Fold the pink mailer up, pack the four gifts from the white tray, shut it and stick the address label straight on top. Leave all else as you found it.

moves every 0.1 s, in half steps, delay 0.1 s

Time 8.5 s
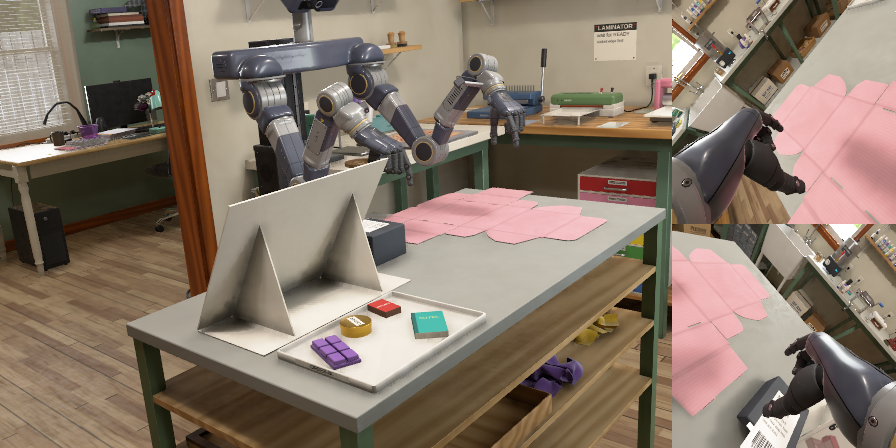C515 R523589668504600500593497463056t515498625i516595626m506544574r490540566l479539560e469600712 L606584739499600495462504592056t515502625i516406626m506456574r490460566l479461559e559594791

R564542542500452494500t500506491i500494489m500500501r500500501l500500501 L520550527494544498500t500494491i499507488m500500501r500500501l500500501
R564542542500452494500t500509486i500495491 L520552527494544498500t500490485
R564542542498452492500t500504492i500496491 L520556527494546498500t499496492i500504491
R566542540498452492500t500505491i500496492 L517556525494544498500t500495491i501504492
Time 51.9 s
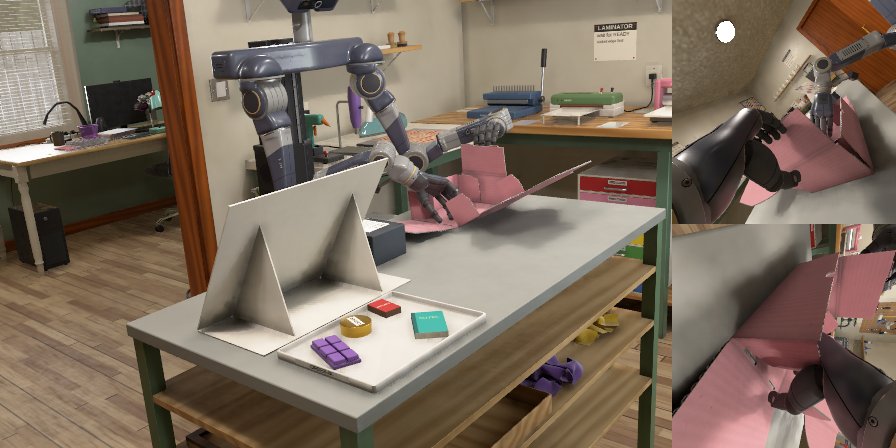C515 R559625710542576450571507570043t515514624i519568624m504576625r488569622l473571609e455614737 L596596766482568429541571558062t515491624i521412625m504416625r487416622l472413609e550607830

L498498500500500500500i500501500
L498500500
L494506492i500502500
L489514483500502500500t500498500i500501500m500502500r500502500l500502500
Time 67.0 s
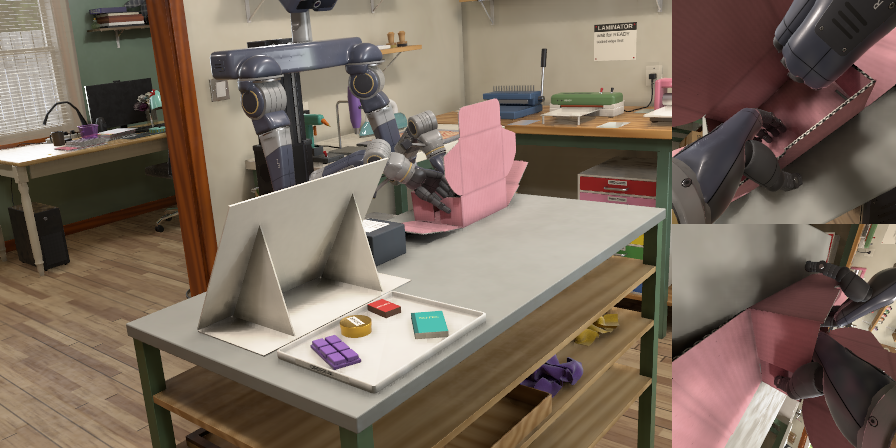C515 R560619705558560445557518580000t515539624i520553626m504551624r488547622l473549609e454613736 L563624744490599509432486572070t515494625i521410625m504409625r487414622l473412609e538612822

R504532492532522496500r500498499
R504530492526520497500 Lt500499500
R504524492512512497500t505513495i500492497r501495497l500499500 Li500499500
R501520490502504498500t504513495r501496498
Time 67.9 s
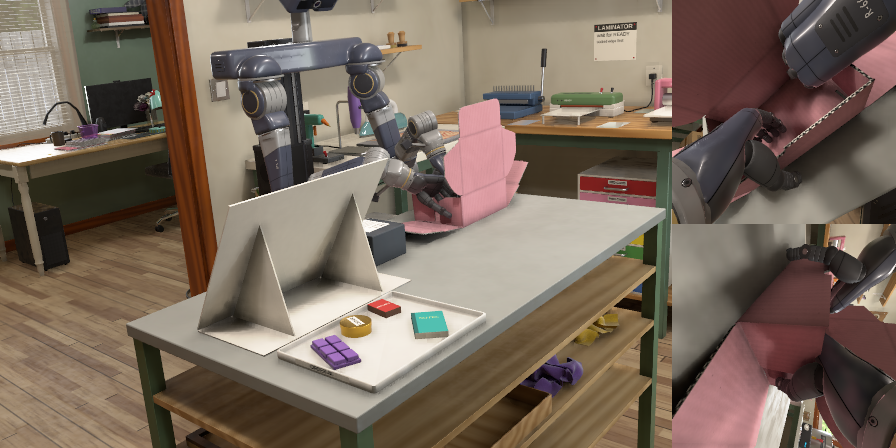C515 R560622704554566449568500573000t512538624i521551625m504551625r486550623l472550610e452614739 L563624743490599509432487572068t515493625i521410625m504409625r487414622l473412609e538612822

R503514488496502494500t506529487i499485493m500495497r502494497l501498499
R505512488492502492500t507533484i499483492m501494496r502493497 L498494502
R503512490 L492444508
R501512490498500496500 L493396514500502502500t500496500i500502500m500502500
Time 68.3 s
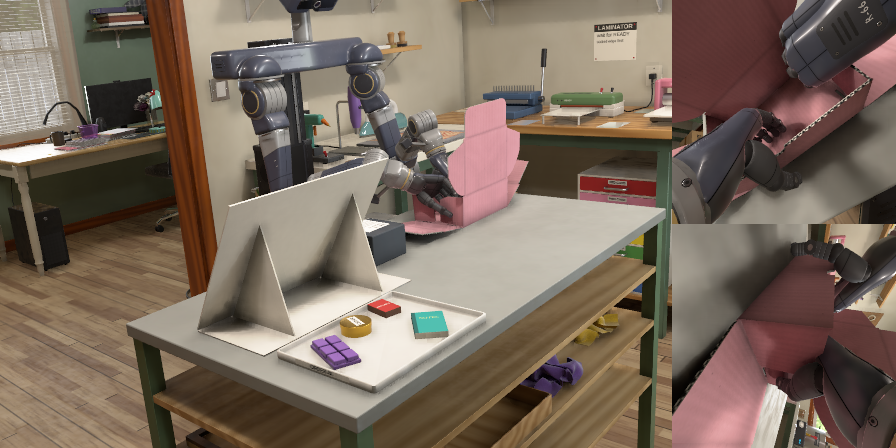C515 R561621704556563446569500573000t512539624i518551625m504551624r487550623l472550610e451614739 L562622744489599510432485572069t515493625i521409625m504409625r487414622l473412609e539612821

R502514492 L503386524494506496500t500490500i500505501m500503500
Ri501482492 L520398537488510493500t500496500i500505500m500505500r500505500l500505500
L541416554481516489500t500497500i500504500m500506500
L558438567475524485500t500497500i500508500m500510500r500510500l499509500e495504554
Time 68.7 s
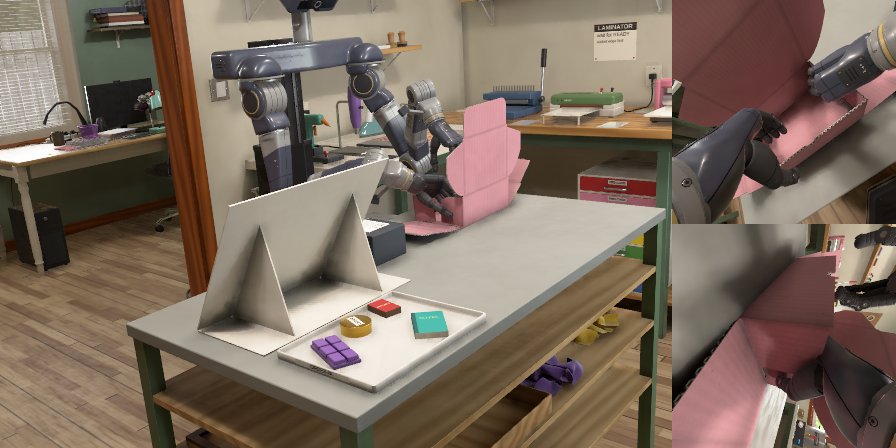C515 R561621703557563447569500573000t513539624i519551625m505551624r487550623l472550610e451614739 L566599750493600503436494577059t515487625i521414626m504412625r487416622l473415609e551607816

L569460580469530484500t500497500i500511500m500512500r500505500l499504500
L573478590465532482500t500497500m500505500r500505500l500504500
L577494592463532478500t500497500m500505500l500503500
L583508587463532478500t500497500
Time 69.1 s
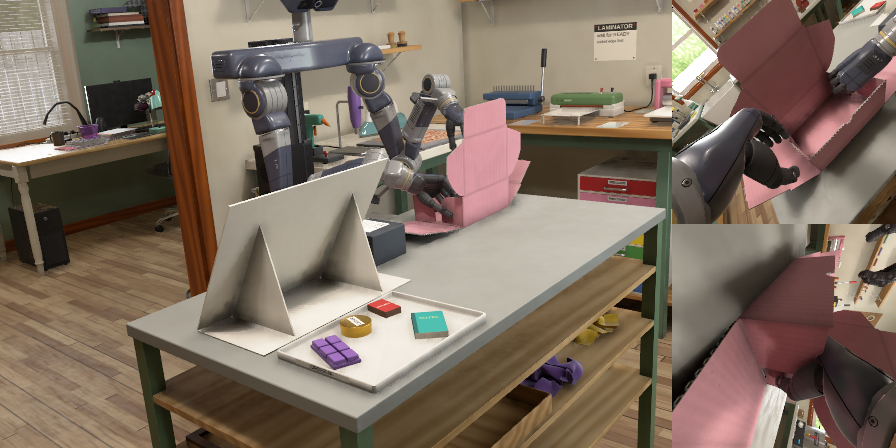C515 R561621703556563447569500573000t513539624i519551625m505551624r487550623l472550610e451614739 L582591768505597478456522587046t515484625i521425626m504423625r487423622l472421609e543610829

Rt505531485 L583518587461532478500t500496499i500503499
L581528586461532478500t500500499i500501500
L583536579465530478500t500499500
L582548567467530478500
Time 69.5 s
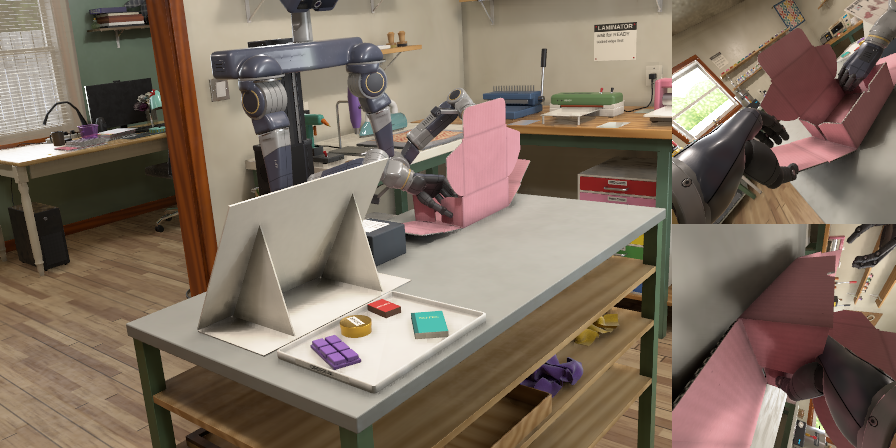C515 R561621703556563447569500573000t513539624i519551625m505551624r487550623l472550610e451614739 L601595786511585448483553583040t515481624i521427625m504425625r487424622l472423609e534613833

L571566548469528480500
L558582529473524483500
L544594508477520485500
L532596494481516489500e539480512
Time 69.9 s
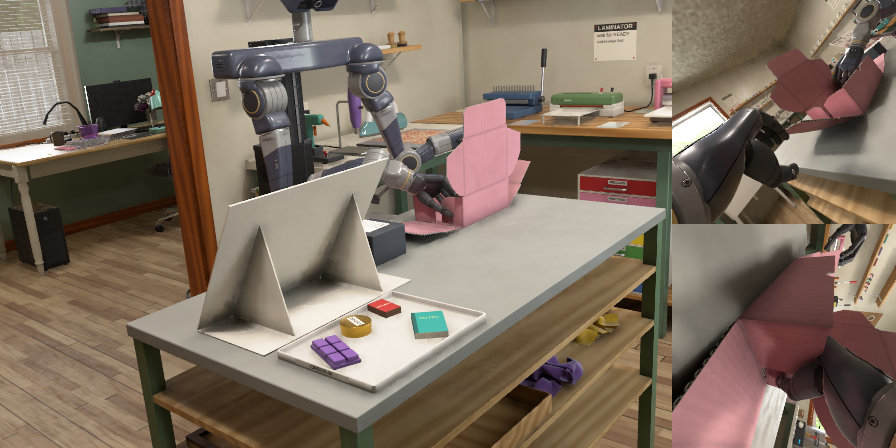C515 R561621703556563447569500573000t513539624i519551625m505551624r487550623l472550610e451614739 L616610796509568428508572569040t515481624i521426626m504425625r487424622l472423609e543609837

L516562493490508493500
L504522498498502496500
hold
Rt504531485i500481490m499494497r501493496l501498499
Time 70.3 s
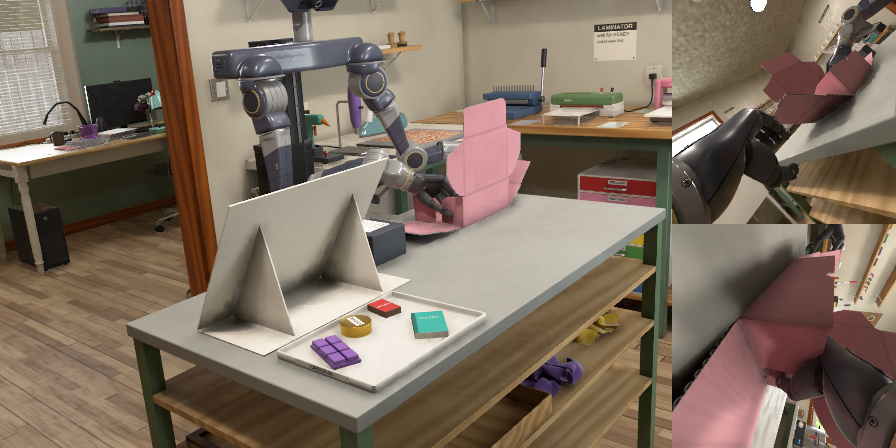C515 R561621703556563447569500573000t513539624i519551625m505551624r487550623l472550610e451614739 L619621794508562422515576563040t515481624i521426626m504425625r487424622l472423609e548606839

hold
L498500500
hold
L498500500
hold
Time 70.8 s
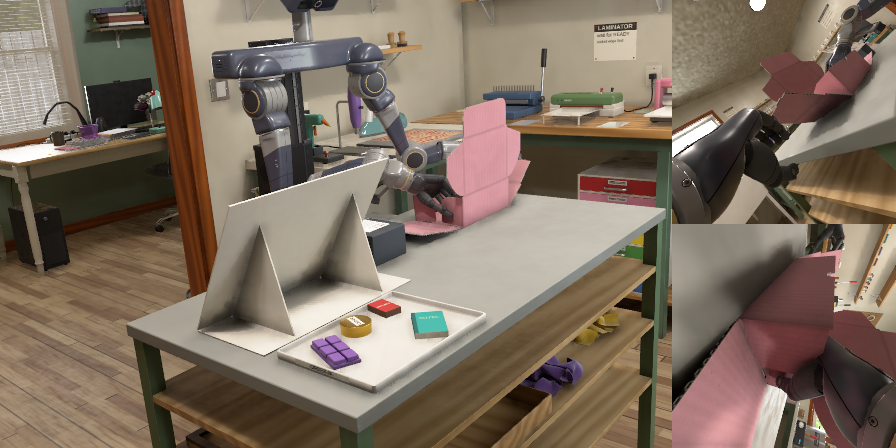C515 R561621703556563447569500573000t513539624i520551625m503551624r486550622l472550609e451614739 L619621795508563423515576563040t515481624i521426626m504425625r487424622l472423609e548606839

hold
R500512494 L496496470500508500500
R500510494 L493494444498516500500
L489488447498518500500
L484480461500516500500
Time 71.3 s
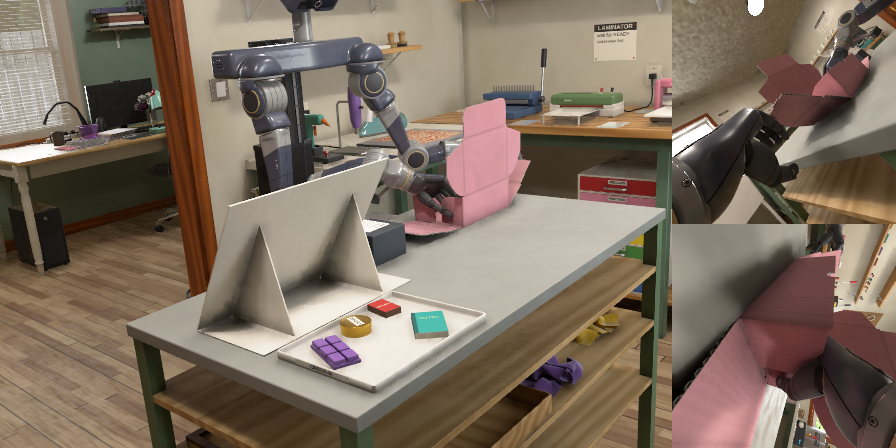C515 R561621703556563447569500573000t513539624i520551625m503551624r486550622l472550609e451614739 L618621788503562422519576562040t515481624i521426626m504425625r487424622l472423609e550606837

R500510496 L480464469500516500500
L478446471500516500500t500503500i500497500m500498500r500498500l500498500
L472438472502514500500
L466436470504512498500t500504500i500496500m500496500r500497500l500496500
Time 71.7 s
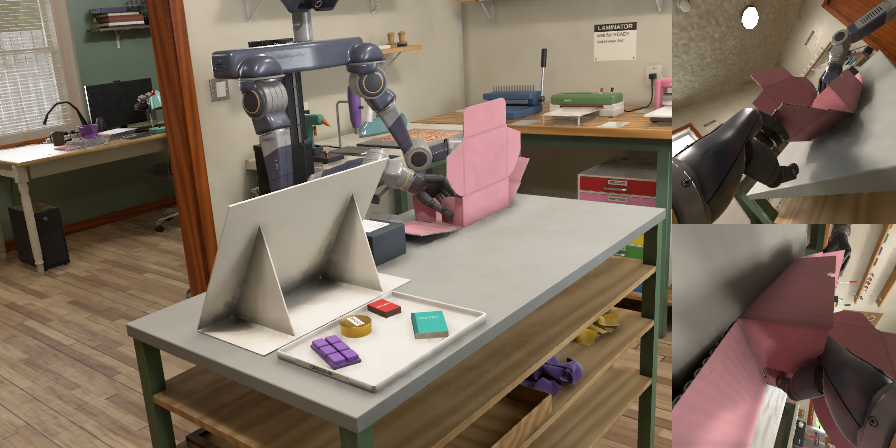C515 R561621703556563447569500573000t513539624i520551625m503551624r486550622l472550609e451614739 L614613781493562422526576559041t515481624i521426626m504425625r487424622l472423609e553604835

Rt503530486i499481491m501495498l500498499 L464442460504512498500t500504500i500496500m500496500r500497500l500496500
L463452452504512498500r500497500
L461462448504512496500t500504500i500496500m500495500r500496500l500496500
L461468448504512496500m500495500e502500492
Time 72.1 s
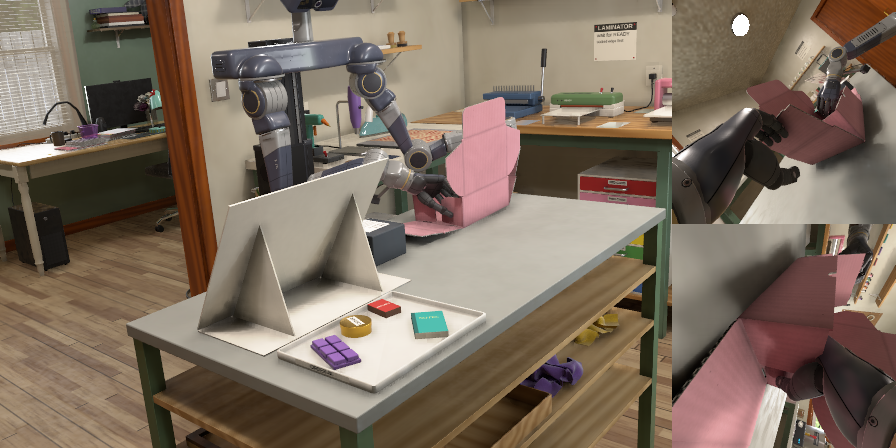C515 R561621703556563447569500573000t513539624i521551625m504551624r486549622l472549609e451614739 L607601772487565425533574559050t515485624i521421626m504421625r487420622l472418609e553605833

L461478450504512498500t500505500i500496500m500493500r500496500l501496500e500500494
L461486456504510498500i500496500m500497500
L474492473i500495500
Lt500501500
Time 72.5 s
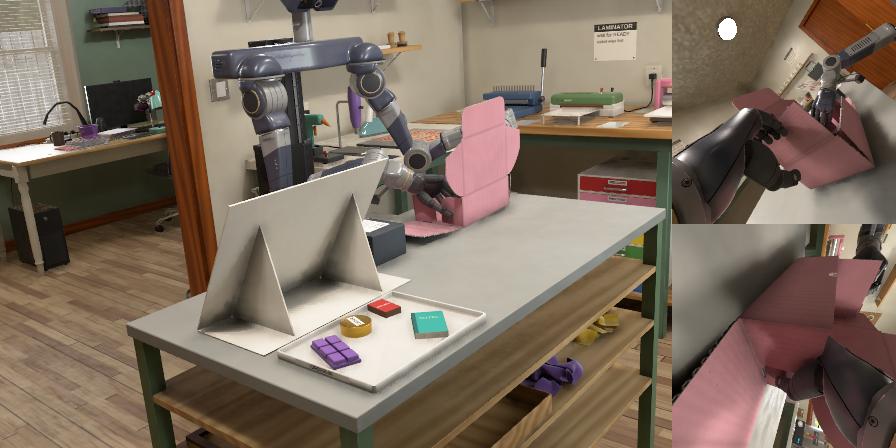C515 R561621703557563447569500573000t513539624i522551625m504551624r486549622l472549609e451614740 L598596762482568429540571558059t515490624i521418626m504415625r487416622l473414609e553605831

hold
Li500497500
L496502496t500501500i500497500r500498500l500499500
L477506481502504500500m500499500
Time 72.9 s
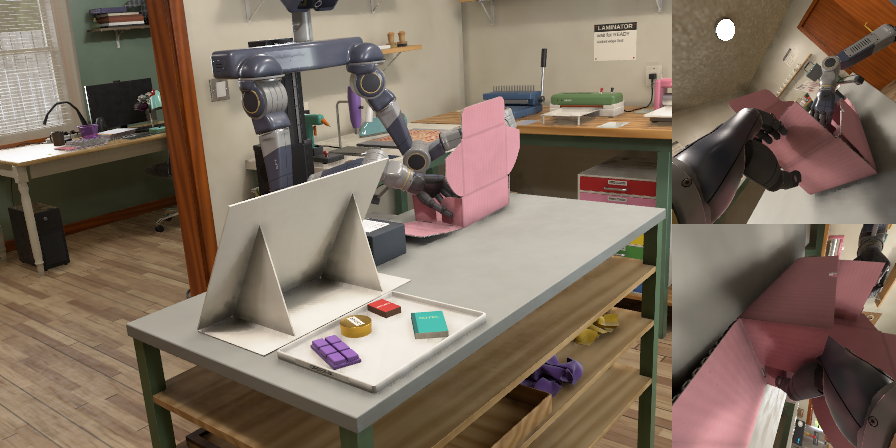C515 R561621703557563447569500573000t513539624i522551625m504551624r486549622l472549609e451614740 L597595761482568429540571558061t515491624i521415626m504415625r487416622l473413609e553605830

L458512464504506500500t500502500i500496499m500498500r500498500l500498500
Rt502531485r502494497l501499500 L456522460506508498500
L462530462508508498500t500502500i501496499m500498500r500498500l500498499
L470538470512508495500t500502500i501496500
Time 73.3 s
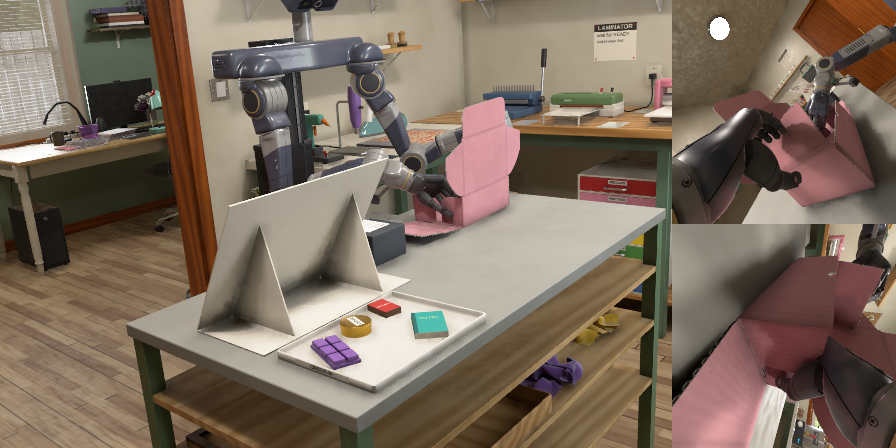C515 R561621703557563446569500573000t513539624i522551625m504551624r486549622l472549609e451614740 L591598755480570432543569558065t515492624i520413625m504414625r487414622l473411609e550607829

L477540475518508491500
L481544479525508485500i501498501
L485544483531508478500t500496500i501505501m500504500r500503500l499500499
L491544488533508478500t501491500i500507501m500502500r500505500l499502499
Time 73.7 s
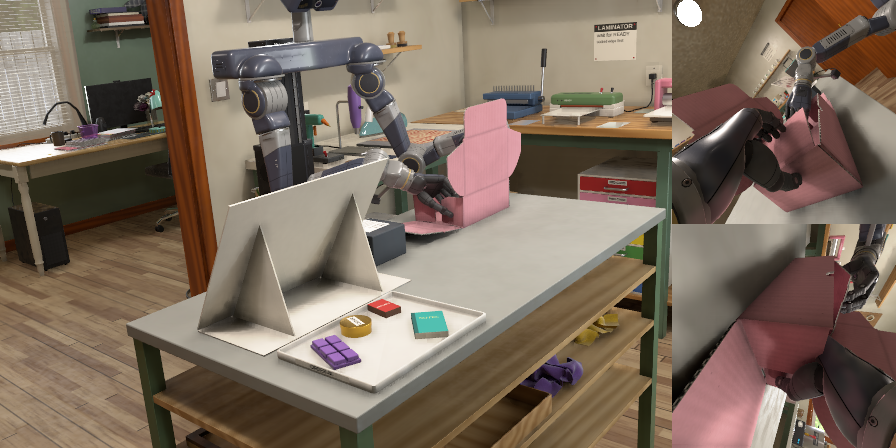C515 R561621703557563446569500573000t513539624i522551625m504551624r487550622l472550610e451614739 L585609749482582446552555565070t514495624i521409625m504412625r487412622l473413610e550607827

L496546494531508480500
L498546500527506482500t501492500m500501500r500504500l499502499
L502542504525502483500t501493500i500504500m500502500r500503500l500501499e510494505
L506534508523504481500i500505500m500503500r500503500l500502500
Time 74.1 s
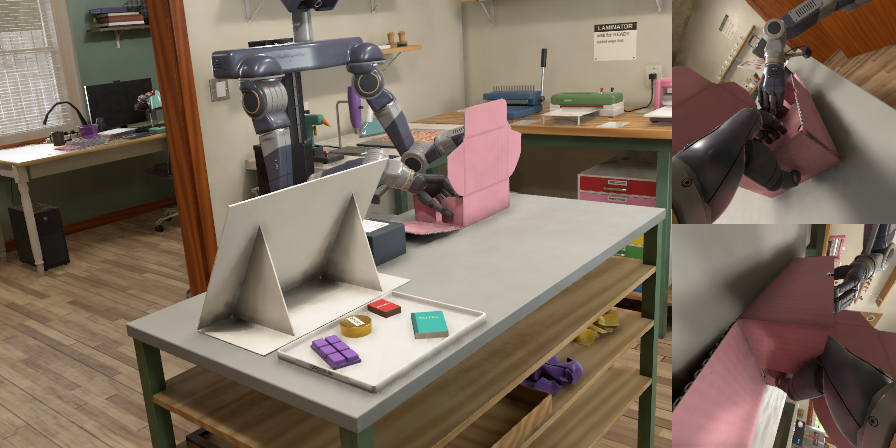C515 R561621703556563446569500573000t513539624i522551625m504551624r487550622l472550610e451614739 L585618749492593464562533571060t515489624i521414626m504415625r487417622l473416609e552606826

L509524510519506481500t500495500i500505500m500503500r500503500l500503500
Rt501531485l502498499 L509514510515508485500t500496500i500505500m500504500r500504500l500503500
L506508508513508487500t500496500i500505500m500504500r500504500l500504500
R498500500500500500500 L496498496496498502500t500495499i500506499m500505499r500504500l500504500
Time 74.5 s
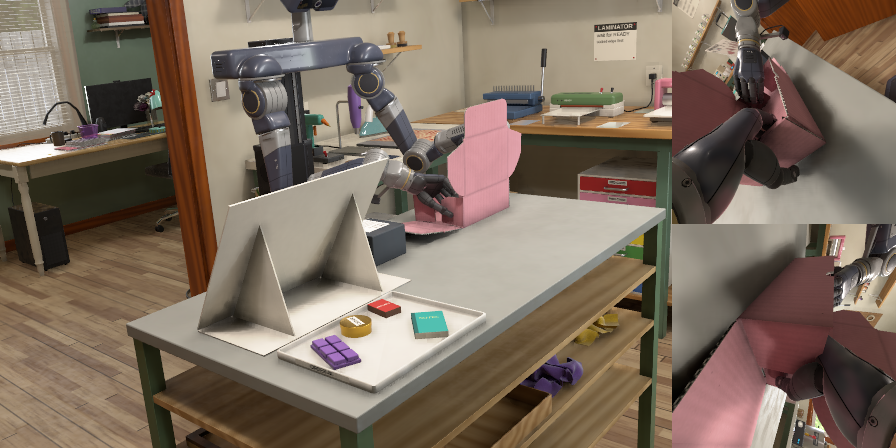C515 R561621703556563446569500573000t513539624i522551625m504551624r487550622l473550610e451614739 L588624752504598480569512572049t515482624i521418626m504418625r487421622l473420609e556604827

Lt500493499i500507499m500505499r500504499l500504500
Lt500492498i500507499m500505499r500504499l500504500
Lt501492499i500507500m500505500r500504500l500503500
Lt501491499i500507500m500505500r500504500l500503500
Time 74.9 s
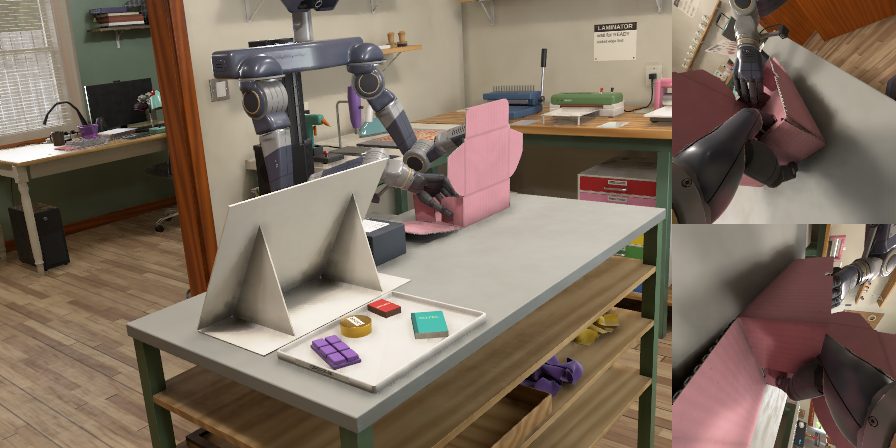C515 R561621703556563447569501573000t513539624i522551625m504551625r487550622l473550609e451614739 L587624751502597477567516572039t515477624i521423625m504423625r487425621l472424609e554605827

L498498502502500500500t501490499i500507500m500504500r500504500l500503500
L506500504508506494500t501488498i500508499m500505500r500504500l500503500
L510502505511510487500t501487497i500508498m500505499r500504500l500504500
L508500504i500508498m500505499r500505500l500504500
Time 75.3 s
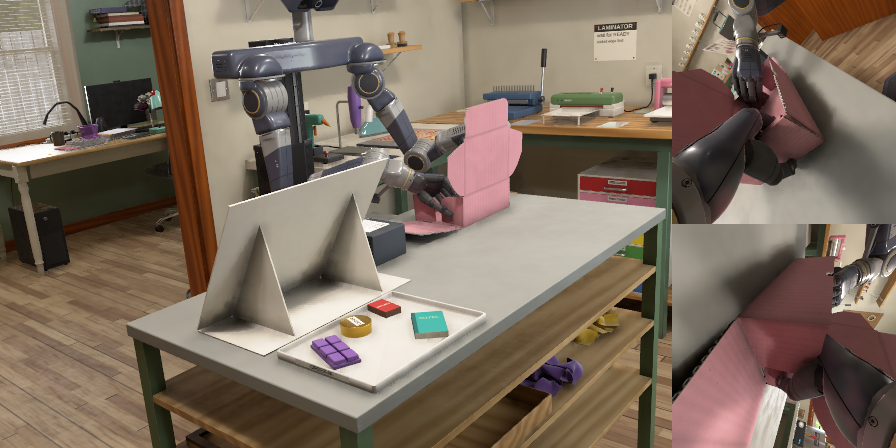C515 R561621703556563447569500573000t513539624i522551625m504551625r487550622l473550609e451614739 L589624752505598481570511571027t516471623i521429625m504429625r487430622l472428609e557603827

L504498504500502500500t500488497i500511498m500506499r500503499
L502498504498500504500r501503499
Ri497481490m501494496l501498499 Lt500486496i499512498m500506499r501503499l500502500
L500500504t500484495i499513497m500507498l500502500
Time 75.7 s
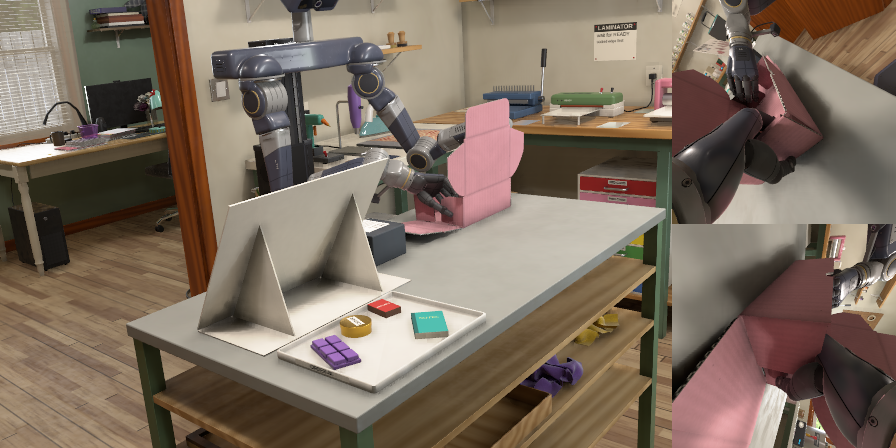C515 R561621703556563447569500573000t513539624i522551625m504551625r487550622l473550609e451614739 L589624752505598481571510570025t516470623i521429625m504430625r487431622l472432609e557603827

L500500504498500500500t500482494i499514496m501508498l500502500
Lt500481494i500514496l500502500
L500498502500498500500t501480493i500515496m501508498r500503499
Lt501480493i500515496m500508498r500503499
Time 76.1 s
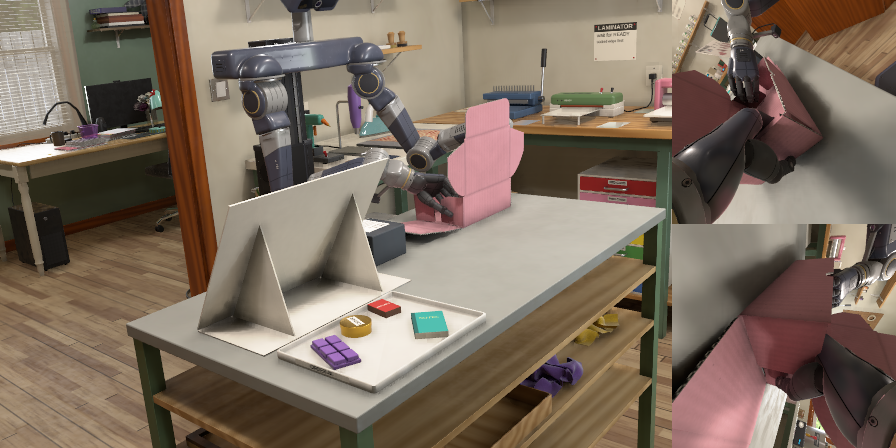C515 R561621703556563447569500573000t513539624i522551625m505551624r487550622l473550609e451614739 L589624752504598480571511569023t516469623i521431625m504431625r488432621l472434609e557603827

Lt500482494i500513497l500501500
hold
Ri497481490m499495497 Lt500482494m500506498l500502500
Li499512497
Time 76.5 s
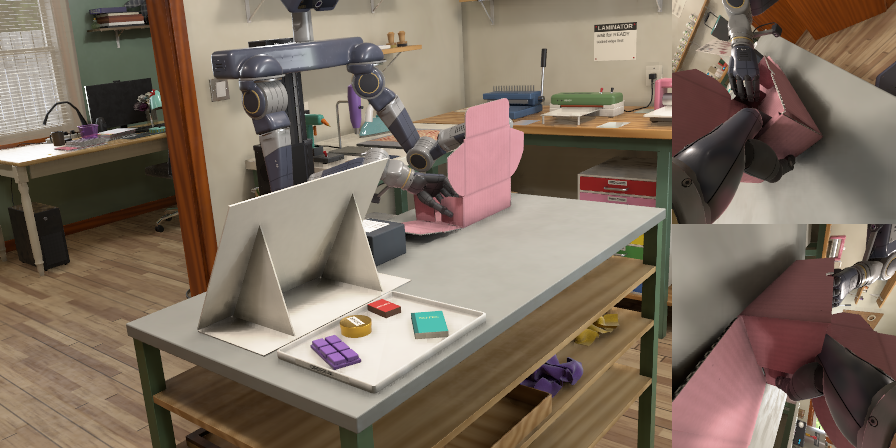C515 R561621703556563447569500573000t513539624i522551625m505551624r487550622l473550609e451614739 L590624753504598480571511570018t516467623i521434625m504434625r488434621l472435609e557603827

hold
hold
L496498500
hold
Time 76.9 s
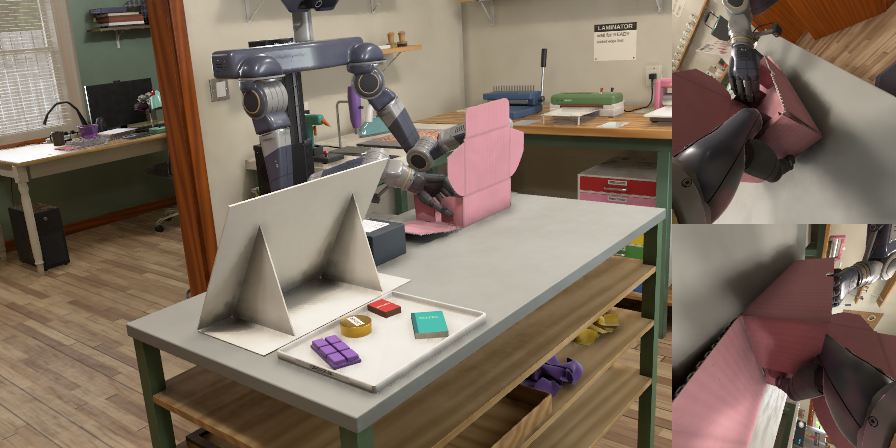C515 R561621703556563447569500573000t513539624i522551625m503551624r487550622l473550609e451614739 L590624753504598481571511570017t516467623i521435625m504435624r488434621l472436609e557603827

hold
Lt501481494m500506499l501502500
L496498498
R496504500
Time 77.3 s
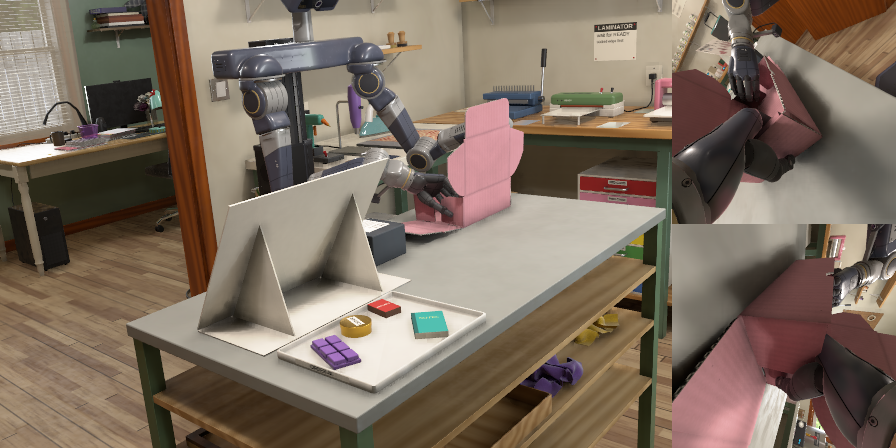C515 R561621703556563447569500573000t513539624i522551625m503551624r487550622l473550609e451614739 L590624753504598481571511570016t516466623i521435625m504435625r488435621l472437609e557603827

R496506500 L496500496
Lt501478491i500512496m501506497r500501500
L496498498500502500500t501475489i500514495m501507497l500502500
Lt502472487i499515495m501508497r500502500
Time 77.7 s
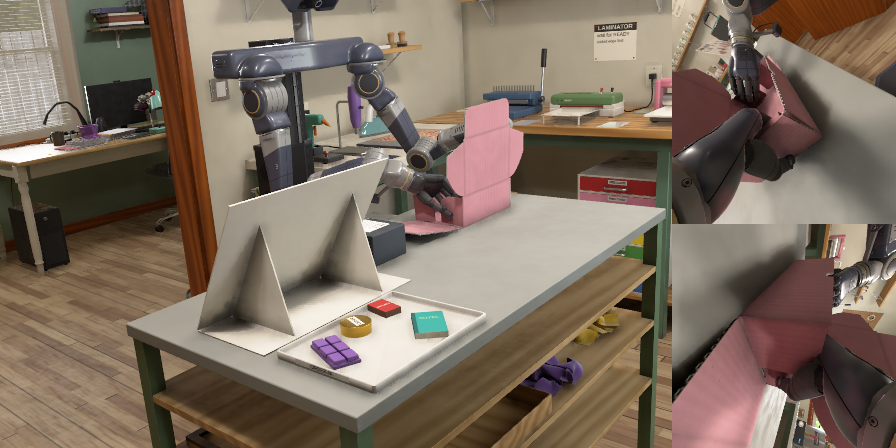C515 R561621703556563446569500572000t513539624i522551625m503551624r487550622l473549609e451614740 L590624752505598481571511570015t516466623i521436625m504436624r488435621l473438609e557603827

hold
Li499514495m500507498r500502500l501503499
Ri497479489l500499500 Li500513496r500502500l501503499
Lt502477490m500505499
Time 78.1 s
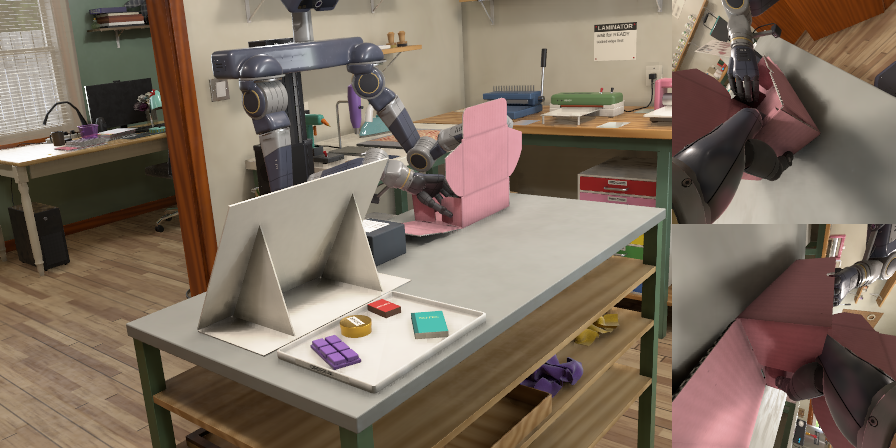C515 R561621703556563446569500572000t513539624i522551625m503551624r487549622l473549609e451614740 L590624753504598481571510569004t516460621i520442623m504441623r488437621l473440609e557603827

Lm500505499r500502500
Lt501476489i499512495m500506498l500502500
Li499513495r500502500
L496496498491498490500t501487495i500506498m500503499r500501500l500501500
L498490500477496477500t501500500i501500500m501500500r500499500l501500500
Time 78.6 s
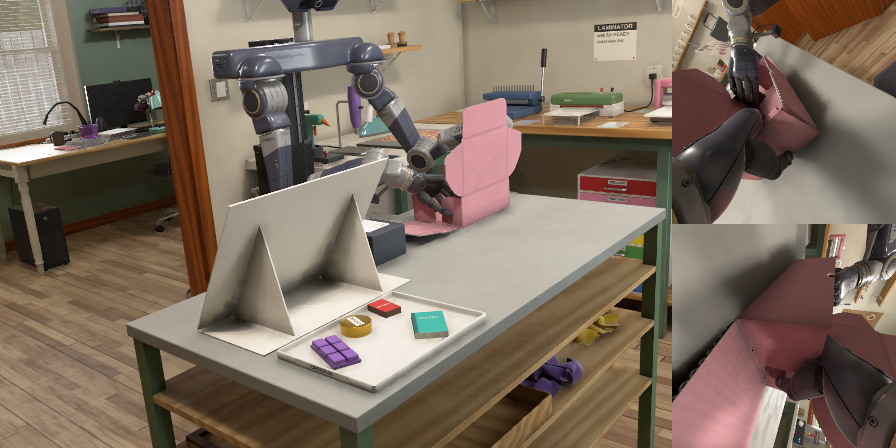C515 R561621703556563446569500572000t513539624i521551625m503551624r487548622l473549609e451614740 L589624753505598480571510569004t515460622i520442624m504441624r488440621l472440609e557603827

L498486502468496466500t500501500i501499500m500499500r500498500l501499500
L496490504467496456500i500499500
L494498506474496461500r500501500
L496506504485498479500
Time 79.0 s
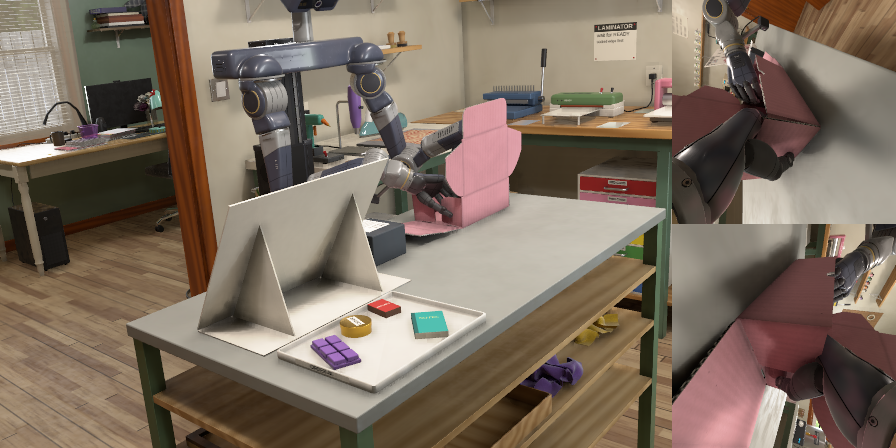C515 R561621703556563446569500572000t513539624i521551625m503551624r487549622l472549609e451614740 L590622752531586460572506570008t516463622i521440624m504440624r488438621l473439609e544610830

L498514502494498492500
L500518502t500498499
L500522502t500498499i500501499
L500530502500502498500i500501500
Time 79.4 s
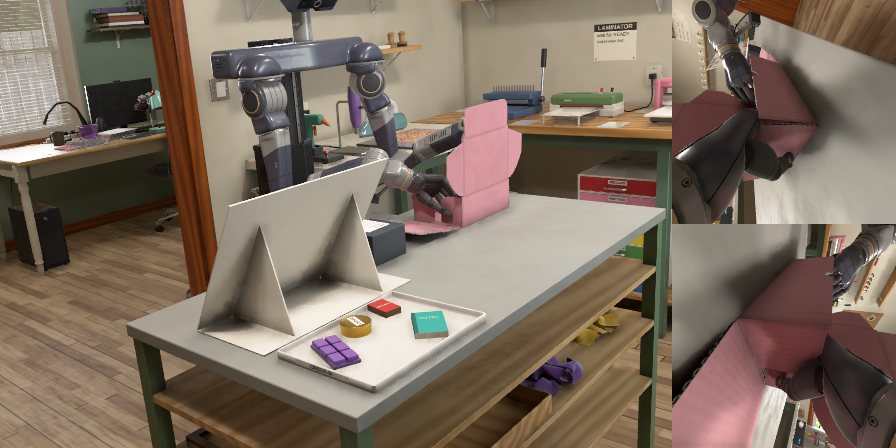C515 R561621703556563447569500573000t513539624i521551625m503551624r487549622l472549610e451614740 L590623753537582457571505571008t515463622i521440624m504440624r488440621l473439609e536612830

L502530502
L502528502t500504502i500496501m500498501r500502501l499500500
Lt501501501i500498501m500499501l499501500
Lt501499500i500499500
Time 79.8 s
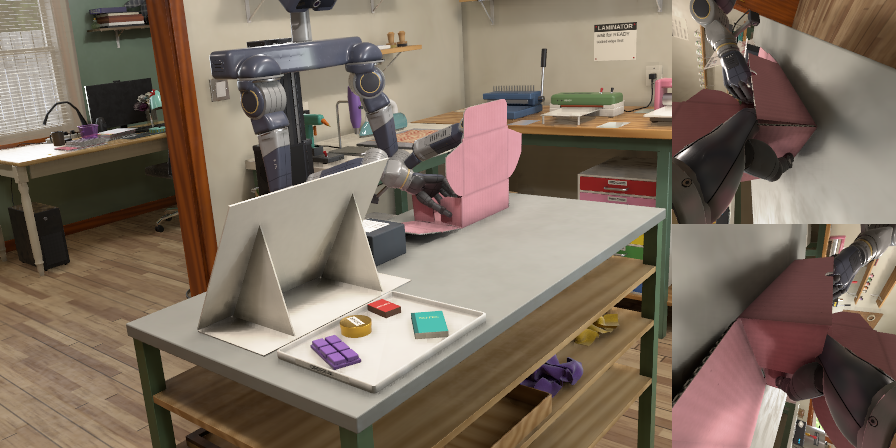C515 R560621703556563446569500573000t513539624i521551625m503551624r487549622l472549610e451614739 L590624753536583458571505571011t515465623i521439625m504439625r488440621l473439609e536612830

Lt500504501i500500501m500499500r500496500l500496500
Lm500499500r500495500
hold
L504520500499502490500t500499500i500501499m500501500r500501500l500501500
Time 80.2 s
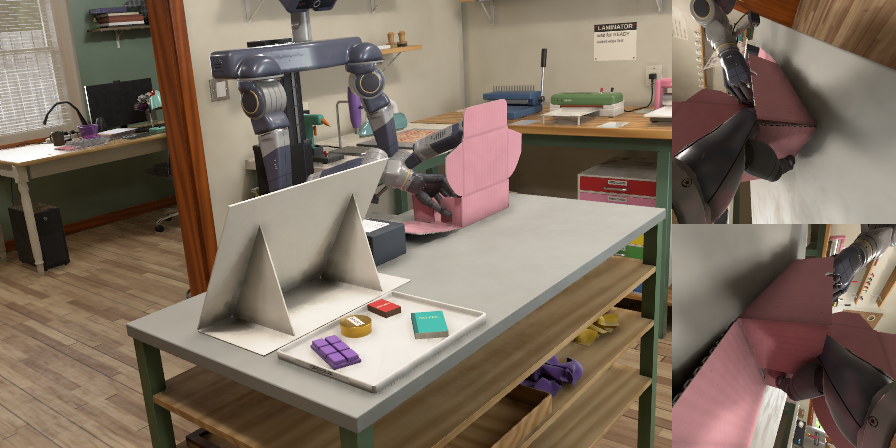C515 R560621703556563446569500573000t513539624i521551625m503551624r487549622l472549610e451614739 L589624753536584458571505571015t515468624i521438626m504438625r488437622l473436609e537612830

Rt500531485i498478488m501495498r501495498 L502510500509504479500t500494499i500503499m500502500
L500504498515508475500t500499500i500501500m500499500r500504500l500503500
L498506496517506475500t501493498i500505499m500501499r500506500l500505500
L496508496513504481500t501487495i499509497m500503498
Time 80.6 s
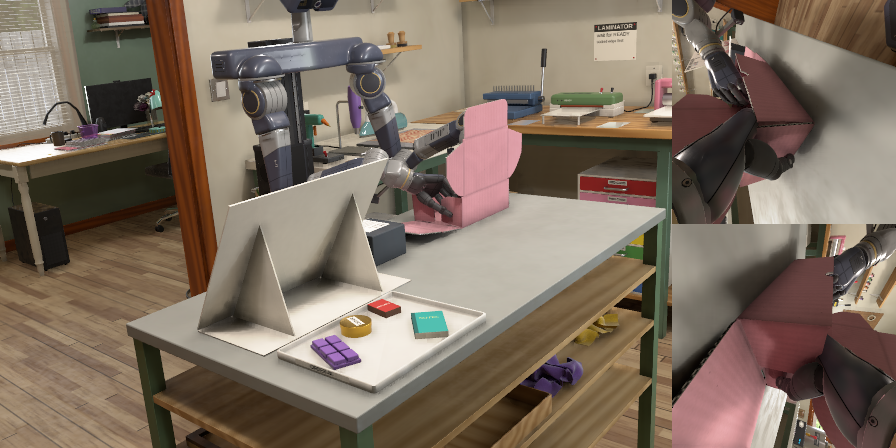C515 R561621704556563447569500573000t512539624i520551625m504551624r487549622l472549610e451614739 L590624753544583466573490568012t515465624i521438625m504438625r488440622l473438609e539612830

L498512498t502482493i499512496m500505498r500503500
Rt500516494i500489495m500498499r501497499 L498514500
Rt501500500i500500501m500499500r500499500l501500500 L498512500
Rt500499500i500502500m500502500r500502500l500502500
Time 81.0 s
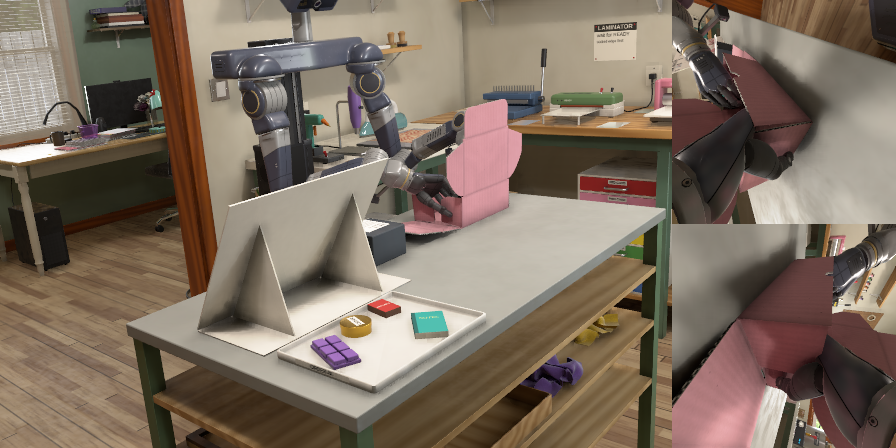C515 R560621704556563446569500573000t512538624i521551625m504551624r487549623l472549610e451614740 L590625752548582469572483567005t515461622i520441625m504442623r488444622l473442609e538612829

R500506500t500498500i499503500m500503500r500504500l500503500 Lm500502500r500501500l500501500
Rt500497500i500507501m500504500r500504500l500505500 Lt502487495
Rt500493499i500509499m500509500r500513501l499512501 Lt501488496i500509497m500501500
Rt502483499i500515500m500512500r499523501l500517500 Lt501490497i500508498
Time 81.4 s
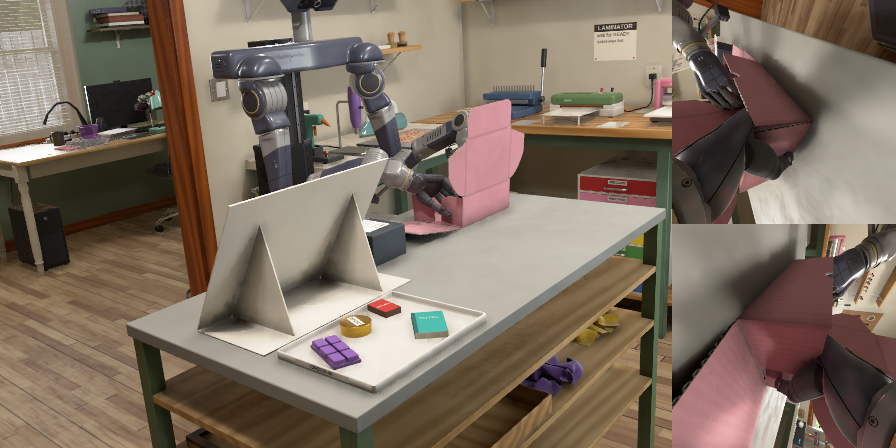C515 R560621704556563447569500573009t512533624i521558626m504556624r486555623l472555610e451614740 L590625752548582469573483567005t515462622i520441625m504442624r488444622l473443609e538612829

Rt503482499i500513499m500513500r501517499l500514500 Lt501491497i500507498
Rt502492500m500511501 Lt501491497i500506498
Rt501500501l500507499 Lt501492497m500499500
Lt501493498i500505499
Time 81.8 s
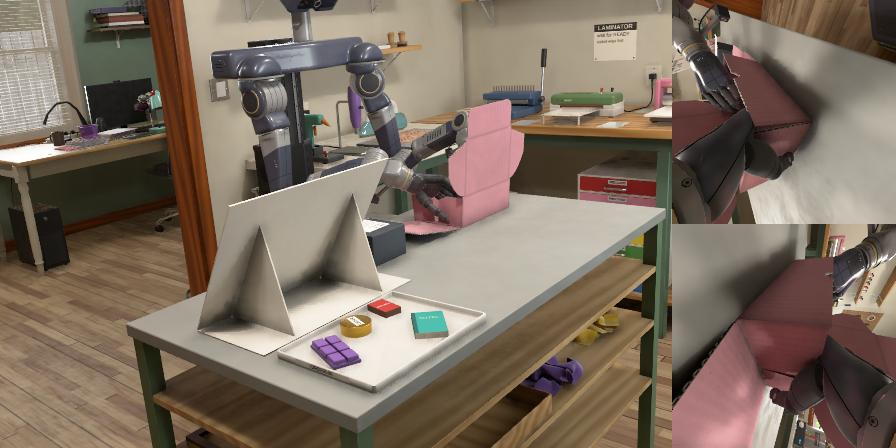C515 R560621704556563447569500573036t515519624i521570625m504569625r487572622l472569610e451614740 L590625752548582469573483567005t515462623i520441625m504442624r488444622l473443609e538612829

hold
R488482505502500498500i500501500m500501500l500502500 Lt501492497
R469442514506500496500
R453412513516500493500t500498500i500503500m500502500r500502500l500502500
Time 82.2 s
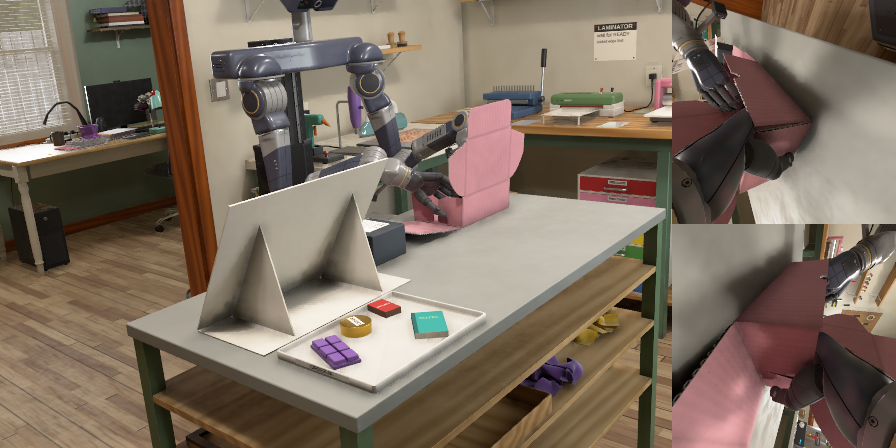C515 R558618705556564448569499573035t515522625i521571625m504572625r487572622l472574609e451614740 L590625752548582469573483566006t515463623i520442625m504441624r488445622l473443609e538612829

R440408507528498492500
R433418490540498492500t500497500i500503500m500503500r500503500l500503500
R428432470547498489500 Lt501490497i500505498m500501500
R427452452551496489500t500498500i500502500m500503500r500502500l500502500
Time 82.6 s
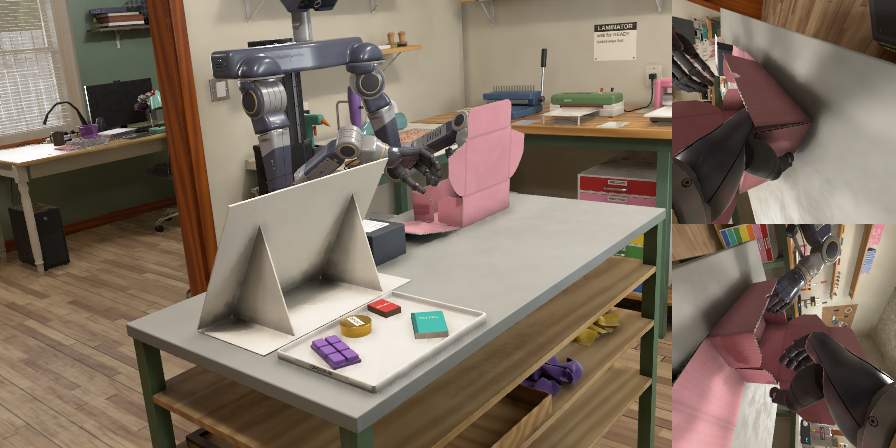C515 R545600705561571465567477570040t515520625i521574625m504574625r487575622l473577609e450614739 L590625752548582469573483567006t515463623i520442625m504441624r488445622l473443609e538612829

R429472440553496489500
R428490426553498487500t500498500i500502500m500502500r500502500l500502500
R425506412551498487500t500498500
R423514406551498489500t500498500l500502500
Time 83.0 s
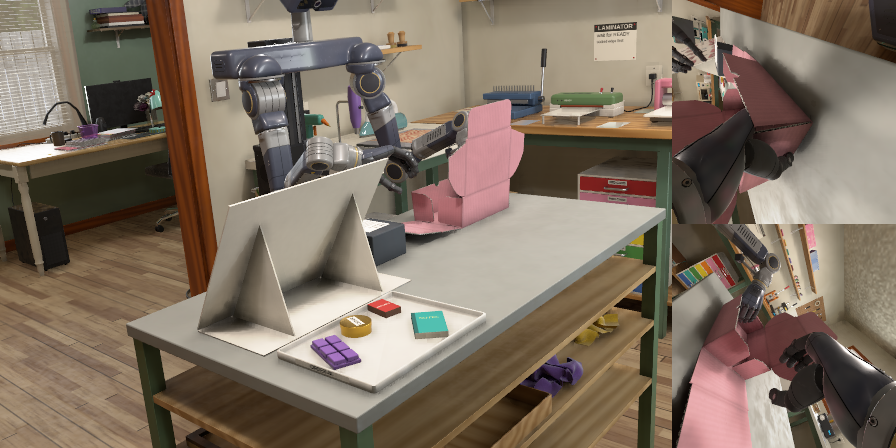C515 R529595691569573495562445556044t515518624i521576625m504577625r487577622l473579609e451613733 L590625752548582469573483567006t515462623i520441624m504442624r488445622l473443609e538612829

R420516404551498489500
R438512427539498490500
R470504468518498495500
R494500494
